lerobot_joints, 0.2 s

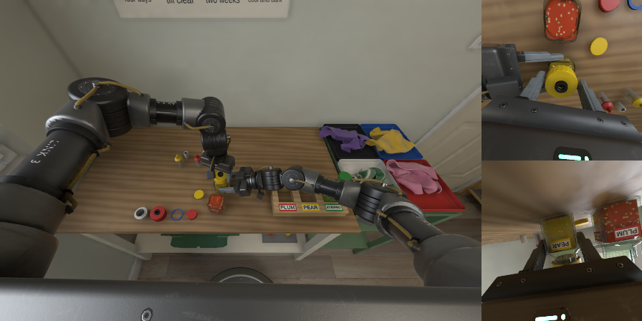R joints 47 22 -81 87 -21 -1 46, 503 76 47, 17 88 -44, -98 19 0, 58. L joints 87 11 -106 92 -74 -3 151, 504 88 97, 0 0 -100, 34 94 1, 64. Torso joints 789. Base. Camera 126 1 678, 62 1 -79, 2 -100 0
{"right_j1.pos": 46.9, "right_j2.pos": 21.7, "right_j3.pos": -80.6, "right_j4.pos": 86.7, "right_j5.pos": -21.1, "right_j6.pos": -0.9, "right_j7.pos": 46.2, "right_grip.pos": 52, "left_j1.pos": 87.5, "left_j2.pos": 11.1, "left_j3.pos": -105.8, "left_j4.pos": 92.3, "left_j5.pos": -74.0, "left_j6.pos": -3.4, "left_j7.pos": 151.0, "left_grip.pos": 58, "t1.pos": 788.6, "forward.pos": 0.0, "left.pos": 0.0, "turn_left.pos": 0.0}

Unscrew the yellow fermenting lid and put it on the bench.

{"right_j1.pos": 46.7, "right_j2.pos": 21.5, "right_j3.pos": -80.7, "right_j4.pos": 86.2, "right_j5.pos": -20.8, "right_j6.pos": -0.5, "right_j7.pos": 45.9, "right_grip.pos": 41, "left_j1.pos": 88.9, "left_j2.pos": 10.6, "left_j3.pos": -108.7, "left_j4.pos": 92.7, "left_j5.pos": -71.3, "left_j6.pos": -2.3, "left_j7.pos": 135.7, "left_grip.pos": 58, "t1.pos": 791.3, "forward.pos": 0.1, "left.pos": 0.0, "turn_left.pos": 0.0}
